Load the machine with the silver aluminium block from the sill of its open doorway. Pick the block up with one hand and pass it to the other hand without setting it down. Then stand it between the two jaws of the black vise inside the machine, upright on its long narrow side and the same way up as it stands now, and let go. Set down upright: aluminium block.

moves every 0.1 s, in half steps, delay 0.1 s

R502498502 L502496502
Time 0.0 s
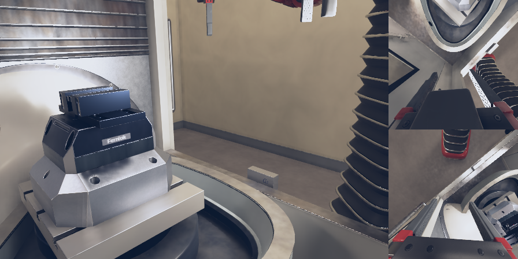C517 R515491507500600500496500400080e551429540 L549491368500600500504500600080e564429414

R502502502 L502502502
R502516502e498518498 L502516502e498518500
R503532504e498536498 L502532502e498536500
R503542504e498546500 L503542504e496546501
R503538504e496540499 L503536504e498542500
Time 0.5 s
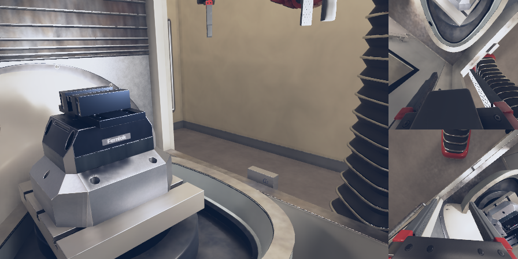C517 R515493507500600500496500400080e551431540 L549494368500600500504500600080e564431414

L502522502
R504510501
hold
hold
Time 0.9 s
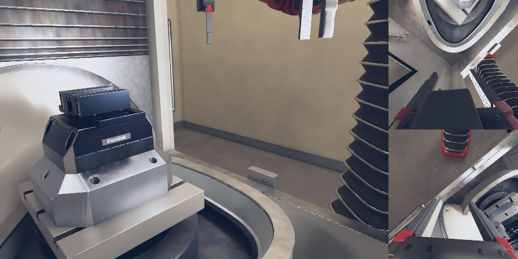C517 R514498507500600500496500400080e551436540 L549499368500600500504500600080e564436414

hold
hold
R500522488500504498500e489522486 L485506505501506504500e498502500
R497550472499510494500e484538468 L466516504503512508500e490518492
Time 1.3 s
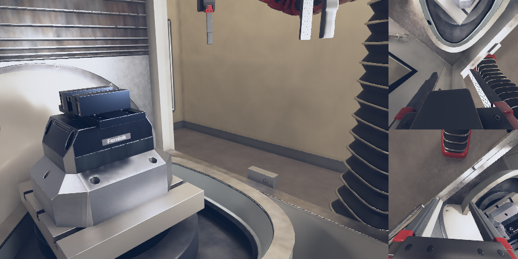C517 R515498507500600500496500400080e551436540 L549499368500600500504500600080e564436414

R499584451498516490500 L442528506506520511500e487528482
R501608439498522488500 L426540509508524513500
R510624433498526486500e478578443 L415546513509528515500e479530475
R516630430496528487500e482586444 L412550520511532516500e479528475
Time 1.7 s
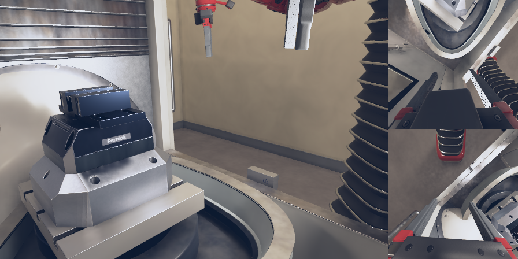C517 R514511500506600499487500401080e548441533 L540503368495600503514498599080e563439412

R526632432494528487500 L416550527511532518500e482530479
R533630433494528487500 L418546531511534518500e481528475
R541626436494528487500 L425546534511534518500e482524481
R549628436494530487500e500576457 L430548539511534518500e482524481
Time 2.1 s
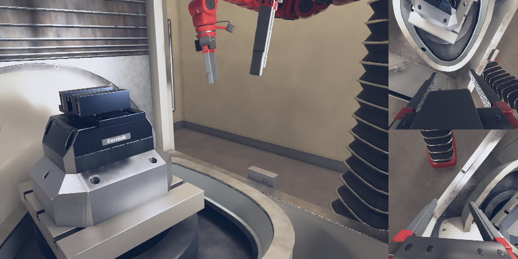C517 R517532488514599495472499404080e545454525 L526512372488599511532494594080e560443408

R556628437494532487500e503554473 L437548544511534518500e484532480
R560628440494532487500e508578468 L441548545513532518500e483538485
R563622444492532489500e511576472 L446546550513534516500
R569622445492532487500 L453546553513534516500
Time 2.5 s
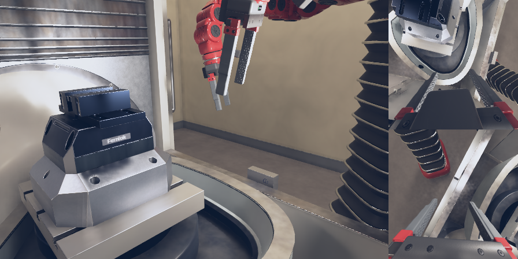C517 R526553478521597489457499410080e545465518 L515520378483596520550491586080e557448405

R574622448492534487500 L458544558513534516500
R574620450490536488500 L464542559513532516500
R577620454490536488500 L470540560513532514500
R574618458490536490500 L477536561512530512500
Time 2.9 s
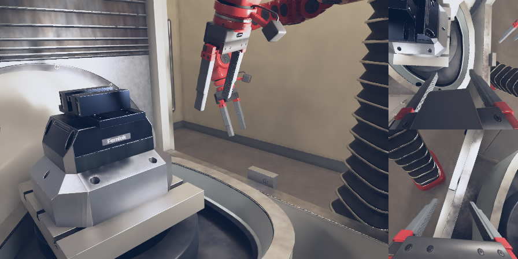C517 R537573469526595481441500419080e548479514 L508528386480593530565490575080e555452402

R567606464490532490500 L483530552510526510500
R554586472492528491500 L490524545510522508500
R532554484 L497514527
hold
